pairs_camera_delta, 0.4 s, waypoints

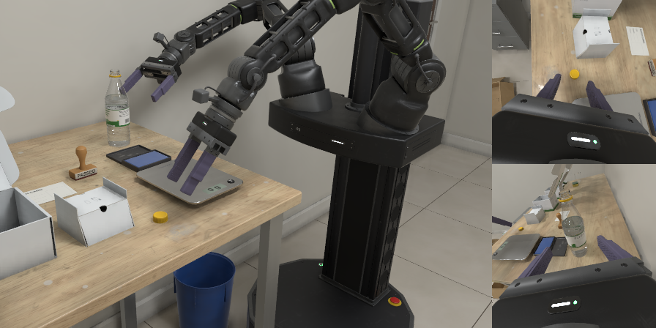R -311 -206 1461, -44 69 -57, -88 -22 42, 105. L -135 37 1044, -53 85 5, -50 -36 79, 60. Camera 535, 4 -92 -40

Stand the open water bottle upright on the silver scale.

R: position x=-24 y=+28 z=-22 rotation rx=-0.2 ry=-0.1 rz=+0.1 grip=-5 | L: position x=-23 y=+31 z=+2 rotation rx=+0.2 ry=+0.0 rz=-0.1 grip=-6
